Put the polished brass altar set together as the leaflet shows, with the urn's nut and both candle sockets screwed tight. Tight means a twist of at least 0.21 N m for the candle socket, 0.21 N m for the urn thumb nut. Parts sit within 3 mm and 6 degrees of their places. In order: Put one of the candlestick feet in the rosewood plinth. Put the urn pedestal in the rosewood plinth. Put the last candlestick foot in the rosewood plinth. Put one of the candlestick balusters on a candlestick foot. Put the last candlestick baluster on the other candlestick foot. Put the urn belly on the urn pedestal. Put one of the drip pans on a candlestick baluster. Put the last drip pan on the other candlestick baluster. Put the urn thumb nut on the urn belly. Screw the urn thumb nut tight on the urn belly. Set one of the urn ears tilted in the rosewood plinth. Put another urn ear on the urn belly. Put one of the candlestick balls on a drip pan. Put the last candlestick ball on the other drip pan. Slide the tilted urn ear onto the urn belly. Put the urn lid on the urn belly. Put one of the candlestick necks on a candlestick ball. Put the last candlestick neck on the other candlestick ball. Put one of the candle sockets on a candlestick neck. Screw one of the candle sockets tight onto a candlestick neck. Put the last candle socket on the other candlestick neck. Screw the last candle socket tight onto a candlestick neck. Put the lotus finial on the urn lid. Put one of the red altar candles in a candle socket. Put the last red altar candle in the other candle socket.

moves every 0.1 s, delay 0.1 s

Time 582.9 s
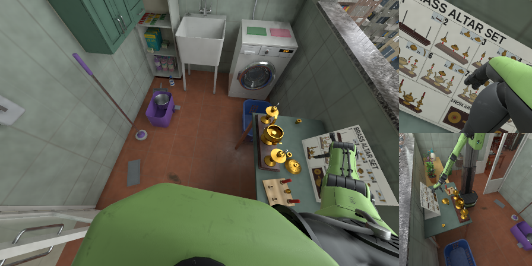C561 R678679306503599513598500479096t515488623i524604625m506606626r490540566e601603258

hold
hold
hold
hold
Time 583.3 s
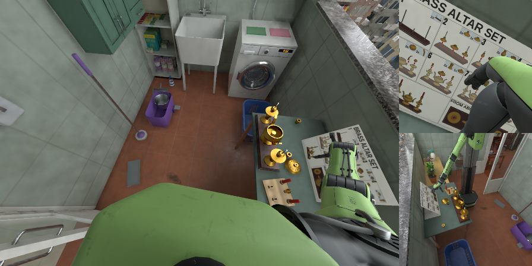C561 R678679306503599513598500479096t515488623i524604625m506606626r490540566e601604258

hold
R500501500 B500500500
R500505500e500505500
R499513500e500514500
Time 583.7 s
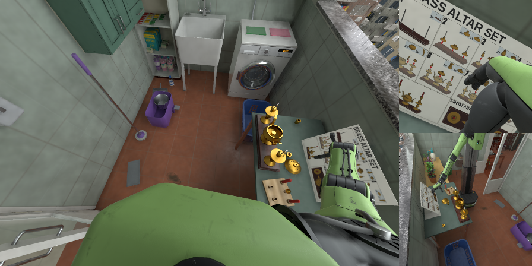C561 R678680306503599513598500479096t515488623i524604625m506606626r490540566e601603258

R499521500e500520501
R500527501e500520504
R501527501e500521504
R500525501e500522502
